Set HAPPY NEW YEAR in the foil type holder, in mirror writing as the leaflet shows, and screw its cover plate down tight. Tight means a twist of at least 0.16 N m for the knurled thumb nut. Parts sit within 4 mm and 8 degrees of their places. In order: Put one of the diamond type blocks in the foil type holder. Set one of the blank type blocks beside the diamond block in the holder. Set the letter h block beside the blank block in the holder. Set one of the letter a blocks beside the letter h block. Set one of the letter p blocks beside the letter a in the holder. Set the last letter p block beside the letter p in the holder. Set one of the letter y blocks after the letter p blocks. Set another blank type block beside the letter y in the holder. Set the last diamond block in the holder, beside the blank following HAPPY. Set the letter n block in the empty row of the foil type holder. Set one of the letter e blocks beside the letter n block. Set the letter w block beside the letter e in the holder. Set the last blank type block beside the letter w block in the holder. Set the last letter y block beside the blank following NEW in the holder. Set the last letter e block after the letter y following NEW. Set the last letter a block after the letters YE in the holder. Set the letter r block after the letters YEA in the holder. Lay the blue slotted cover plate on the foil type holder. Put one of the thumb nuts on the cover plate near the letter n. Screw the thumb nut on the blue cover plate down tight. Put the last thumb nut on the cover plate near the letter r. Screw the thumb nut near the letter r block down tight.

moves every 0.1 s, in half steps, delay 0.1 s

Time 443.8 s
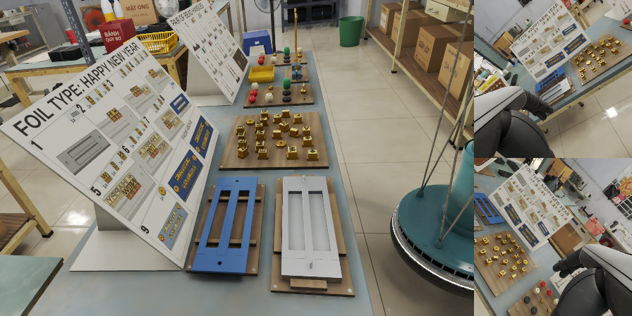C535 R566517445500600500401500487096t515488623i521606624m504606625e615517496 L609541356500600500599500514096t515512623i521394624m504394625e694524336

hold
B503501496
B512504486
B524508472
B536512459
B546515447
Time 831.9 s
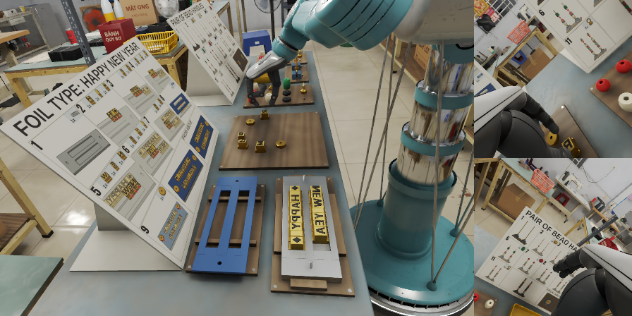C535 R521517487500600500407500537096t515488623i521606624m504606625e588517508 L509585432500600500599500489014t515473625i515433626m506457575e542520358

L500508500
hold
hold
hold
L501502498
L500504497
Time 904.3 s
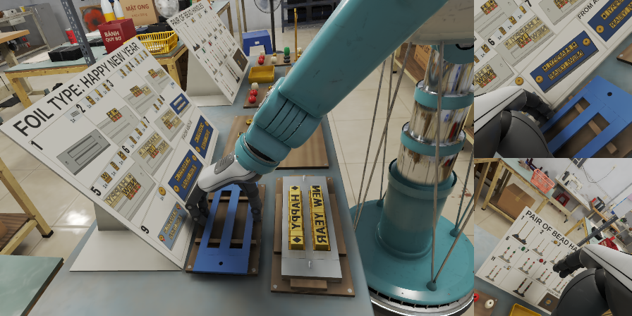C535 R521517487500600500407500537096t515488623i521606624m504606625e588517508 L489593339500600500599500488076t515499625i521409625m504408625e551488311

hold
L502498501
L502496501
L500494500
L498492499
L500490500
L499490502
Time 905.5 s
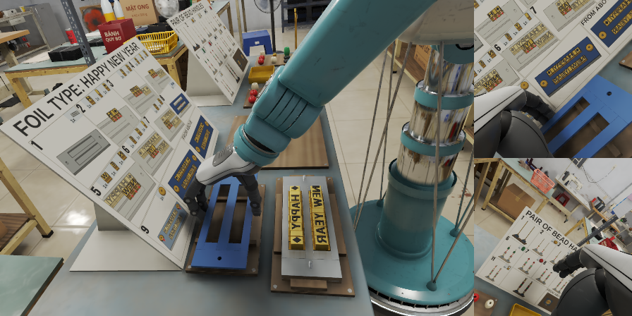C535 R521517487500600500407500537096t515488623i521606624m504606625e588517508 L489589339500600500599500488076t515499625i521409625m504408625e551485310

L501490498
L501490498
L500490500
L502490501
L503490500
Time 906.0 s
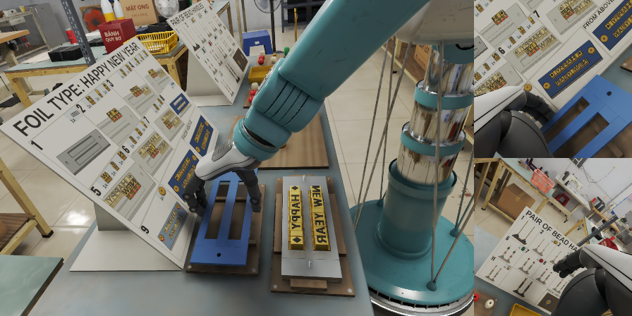C535 R521517487500600500407500537096t515488623i521606624m504606625e588517508 L489586339500600500599500488076t515499625i521409625m504408625e551483309

L506492499
L510494497
L514496498
L517496498
L518498499
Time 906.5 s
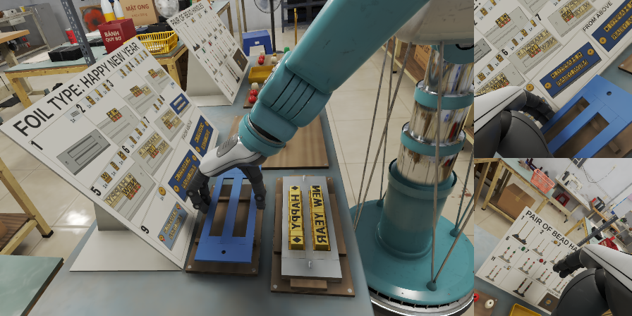C535 R521517487500600500407500537096t515488623i521606624m504606625e588517508 L492585338500600500599500488076t515499625i521409625m504408625e553481307

L520498500
L522498501
L521496498
L522498497
L522498497
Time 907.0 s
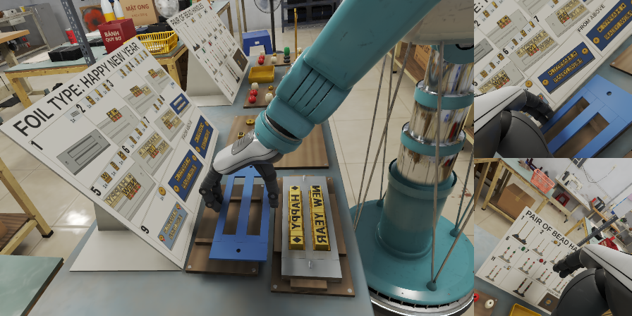C535 R521517487500600500407500537096t515488623i521606624m504606625e588517508 L497584338500600500599500488076t515499625i521409625m504408625e554479306

L522500497
L520500497
L520500497
L521500498
L521502498
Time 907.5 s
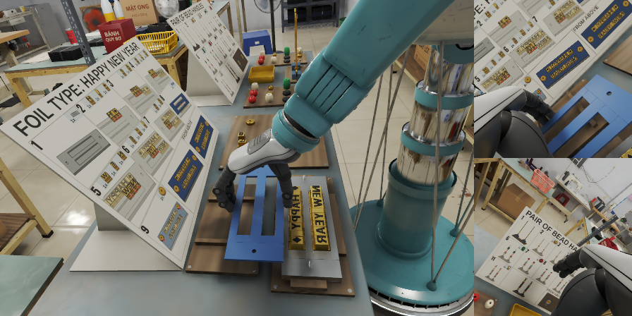C535 R521517487500600500407500537096t515488623i521606624m504606625e588517508 L503585337500600500599500488076t515499625i521409625m504408625e556477305

L520500497
L522500497
L522500497
L521500496
L520500497
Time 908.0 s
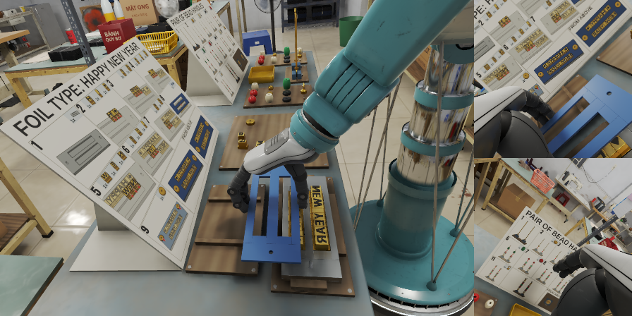C535 R521517487500600500407500537096t515488623i521606624m504606625e588517508 L508585336500600500599500488076t515499625i521409625m504408625e557476304

L520500500
L521500498
L522500497
L521500496
L520498497
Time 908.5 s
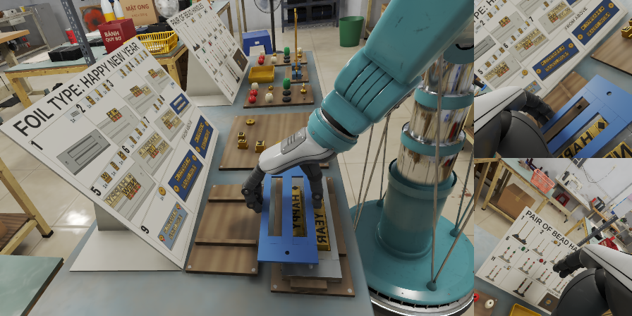C535 R521517487500600500407500537096t515488623i521606624m504606625e588517508 L514585336500600500599500488076t515499625i521409625m504408625e558474303

L520498497
L520498497
L518500499
L518502499
L516504499
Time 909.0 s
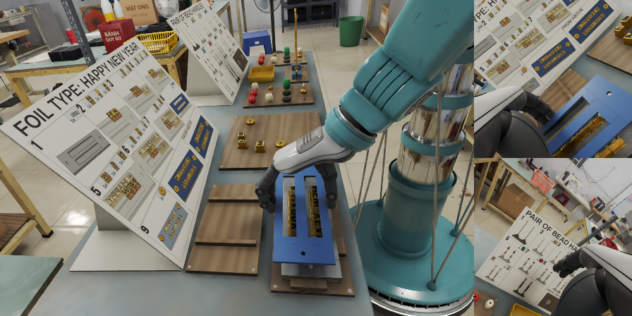C535 R521517487500600500407500537096t515488623i521606624m504606625e588517508 L518585335500600500599500488076t515499625i521409625m504408625e558473303

L513506500
L507508500
L501510498
L500508500
L500506500
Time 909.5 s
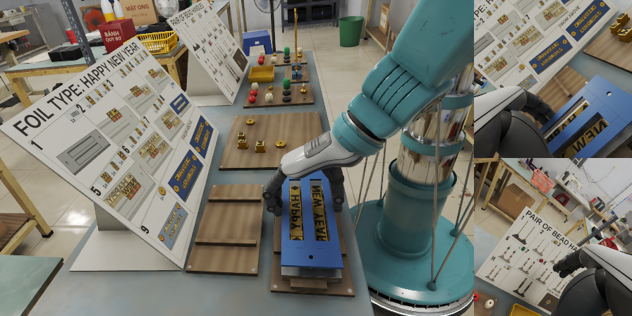C535 R521517487500600500407500537096t515488623i521606624m504606625e588517508 L521587335500600500599500488076t515499625i521409625m504408625e559474303

L500504500
hold
hold
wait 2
L500500500498500499500
L500502500497500500500
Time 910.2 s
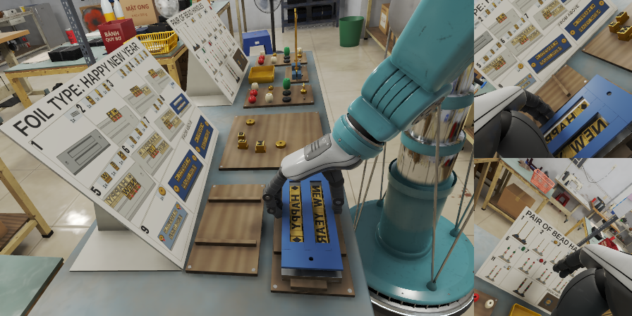C535 R521517487500600500407500537096t515488623i521606624m504606625e588517508 L521588335500600500599500488076t515499625i521409625m504408625e559475303

L500504500497500500500
L500504500496500499500
hold
L499500502500500500500
hold
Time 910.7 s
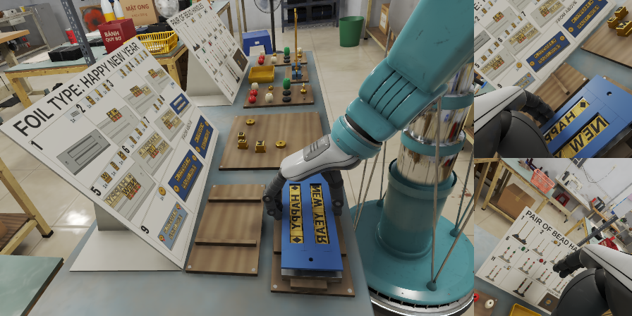C535 R521517487500600500407500537096t515488623i521606624m504606625e588517508 L520589335500600498599499488076t515499625i521409625m504408625e559476303

hold
hold
hold
L501500498
hold
L501502498
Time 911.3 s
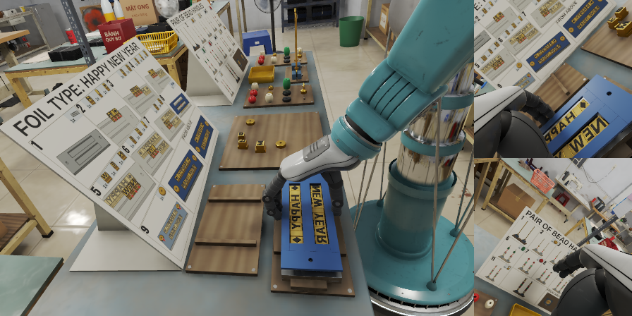C535 R521517487500600500407500537096t515488623i521606624m504606625e588517508 L520589335500600498599499488076t515499625i521409625m504408625e559476303

hold
L502504501
L502504501
L500506500
L500504500
